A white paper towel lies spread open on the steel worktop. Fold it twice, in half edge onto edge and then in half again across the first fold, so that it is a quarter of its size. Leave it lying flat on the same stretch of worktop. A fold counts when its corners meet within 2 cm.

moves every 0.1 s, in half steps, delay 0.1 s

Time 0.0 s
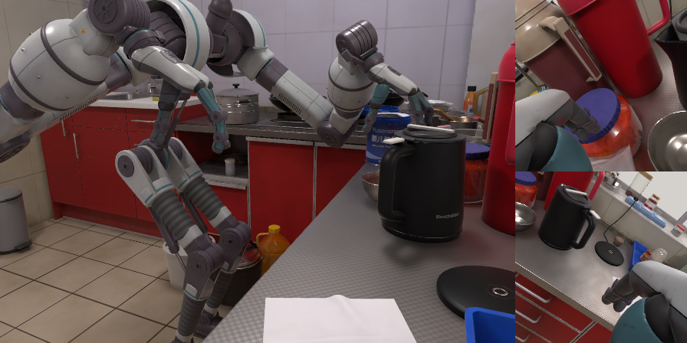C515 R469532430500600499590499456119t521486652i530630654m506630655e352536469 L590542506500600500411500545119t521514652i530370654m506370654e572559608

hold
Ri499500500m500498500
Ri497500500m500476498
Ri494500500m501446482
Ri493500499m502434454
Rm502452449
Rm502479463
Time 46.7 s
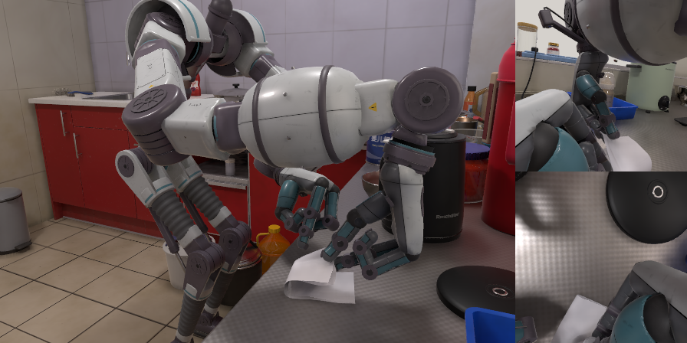C515 R530569380420557517551580469000t521548654i525566655m509554584e463524428 L519570402484566427422537550000t529445600i526439654m508446593e552550561

R508510500m500501497 L498500499501494498500
Rm500501498 L498500499
Rm500501498
Rm500501498
Rm500501499 L502500501
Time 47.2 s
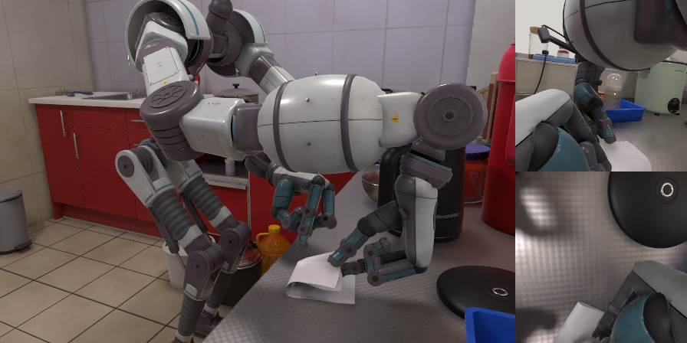C515 R532571380418554518548582469000t521548654i525566655m509555579e466524429 L519570402488567426420537547000t529445600i526439654m508446593e551551560

R500500500500502500500 L516502502502496501500
L534506503504492499500
R500500500500500500500 L549510497507490498500e505488495
L555516488509488496500e504482487
L547524486509488498500e494488484
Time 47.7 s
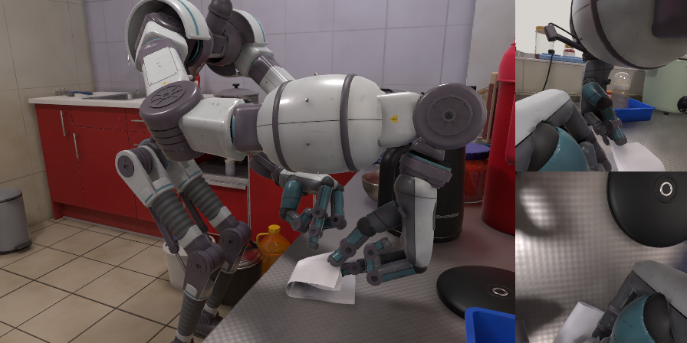C515 R531571380418554518548582469000t521548654i525566655m509556579e466524429 L527572402492569428418537544000t529445600i526439654m508446593e552549559

L533530486506490500500e487498486
L518528488e486502490
R499500502 L508524492
R503502505499500498500 L502516492
R504504507500500494500 L499506489
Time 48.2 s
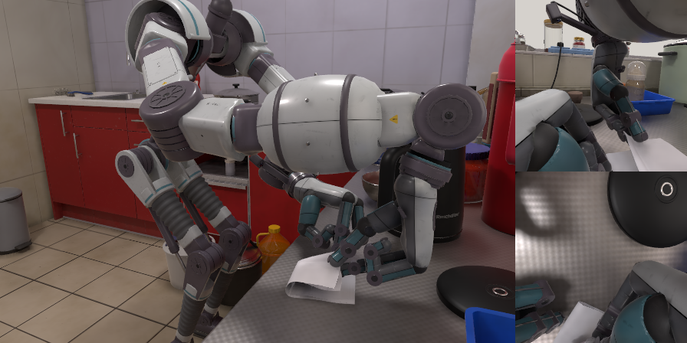C515 R532571381418555518548582469000t521548654i525566655m509556579e465525429 L533579399496572431416535541000t529445600i526439654m508446593e549549557

R506506510498500491500 L496500491
R506506510498500491500 L496500493
R507508512498500491500 L499500496
R506506510498502491500
R504504507500502494500
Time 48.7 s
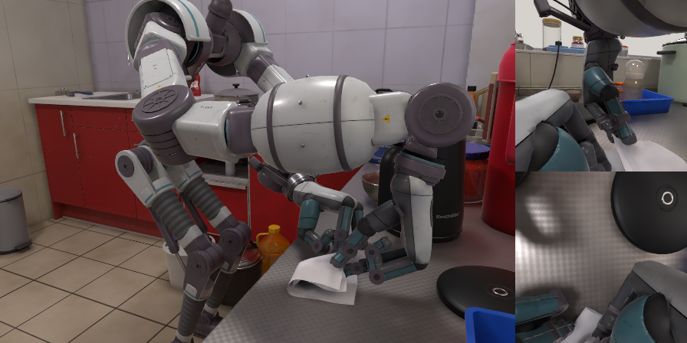C515 R533572383422560517553578468000t521548654i525566655m509556579e462526429 L533579397496572431416535541000t529445600i526439654m508446593e547549556

R503504505501500496500 L500500500
hold
hold
hold
R500504500498500493500
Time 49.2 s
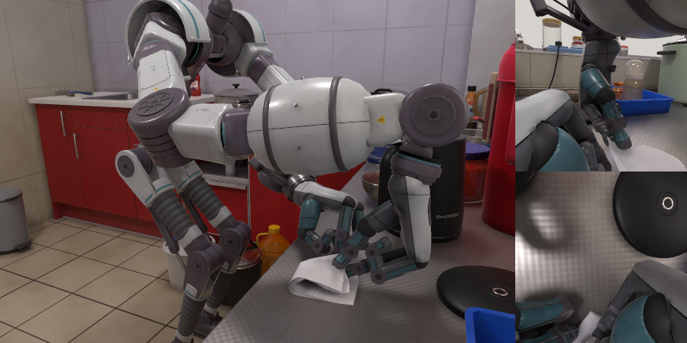C515 R534573384424563517556576468000t522548654i525566655m509556579e460527429 L533579397496572431416535541000t529445600i526439654m508446593e547549556

R502506501495500486500
R500508500497500482500
R499508502498500483500 L498498499
L495486505
R500504500499502496500 L490474508498502501500
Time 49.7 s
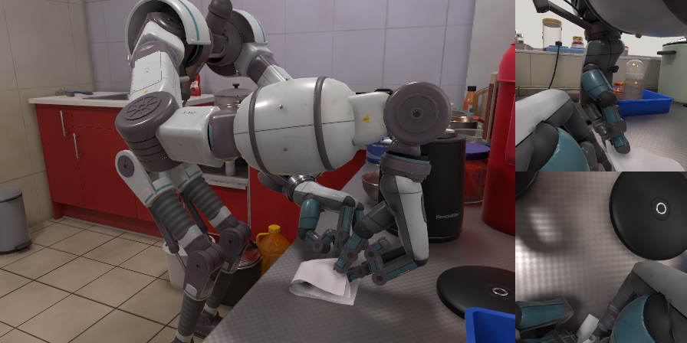C515 R535575384432571515564569466000t521548654i525566655m509556579e453529428 L533579397496572431416535541000t529445600i526439654m508446593e548549556

L483468508498506501500e517490507
R500500500500500500500 L475474501498510501500e516488502
L472484490497510503500e504492495
L476500483497508503500
L485514486
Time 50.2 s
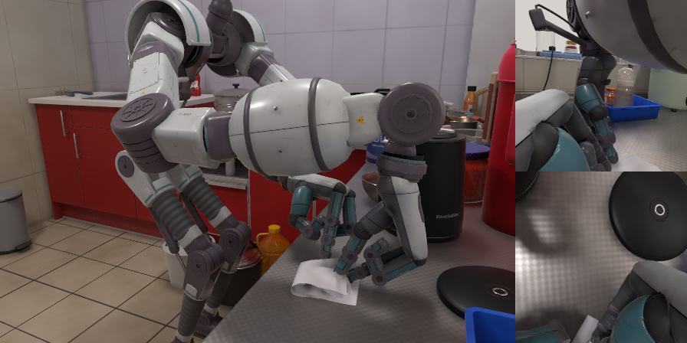C515 R535575384432572515564568465000t521548654i525566655m509556579e453530428 L527573397491570429418535545000t529445600i526439654m508446593e549548556

L491524493498502501500
L498526499
R500498500 L500524500
R498494499t501508497i501494498m500499503 L500514500
R498490499t500499499i499504500m500500507
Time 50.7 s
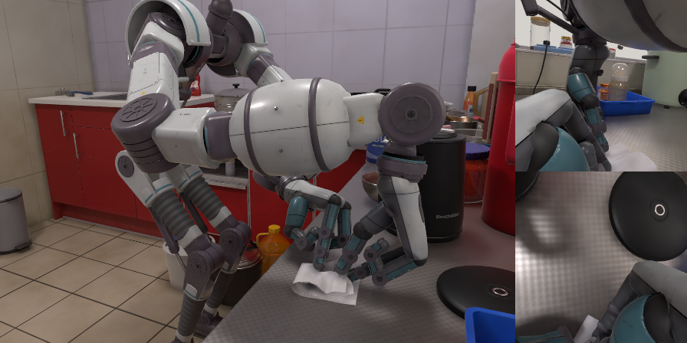C515 R535575384432572515564568465000t521548654i525566655m509556579e453530428 L525578395489569429418535546000t529445600i526439654m508446593e547550556

R498490499t500493499i498510500m500497511 L500500500
R502492501t500492500i498512500m500499510
R509494496t500493500i499508499m500500507
R519494493t500497500i500502499m500500503
R528490489500502500500m500501502
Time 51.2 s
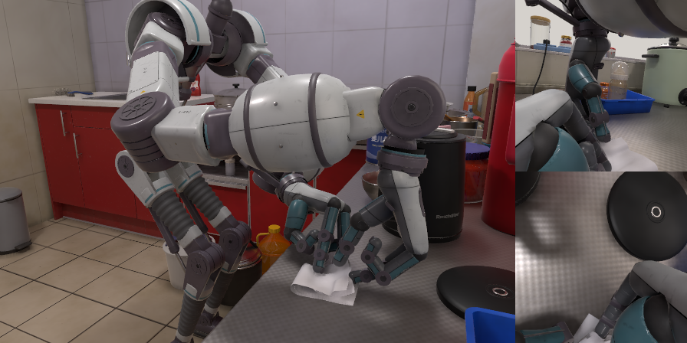C515 R536573384432572515565568465004t521540653i524576655m509554592e455529428 L525578395489569429418535546000t529445600i526439654m508446593e546551556

R531484486499504498500
R521466485496506491500
R500452485495508482500
R470446488494512476500
R443454488493514473500
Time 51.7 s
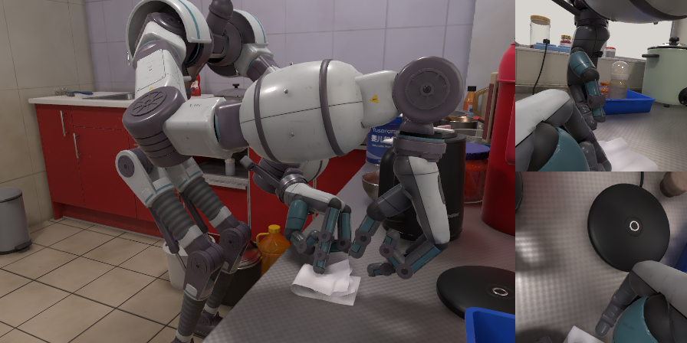C515 R540565380439578517568562460005t521540653i524576654m509555593e453526427 L525579395489569429418535546000t529445600i526439654m508446593e546551556

R418472488493516473500e360488482
R407490491494514476500
R413504501497510482500
R428510511499506489500
R439514516500504494500 L502500501
